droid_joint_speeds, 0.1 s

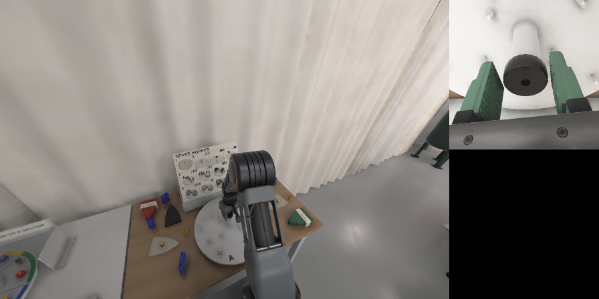R joints 11 35 116 0 30 158, 459 -79 933, 0 0 -100, -18 98 0, 49. Torso joints 594. Base. Camera 22 132 1643, 78 -33 -54, -39 -92 0

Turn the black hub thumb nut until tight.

[0.01, 0.01, -0.01, 0.01, 0.00, -2.09, 0.48, 0.000, 0.000, 0.000, 0.00]
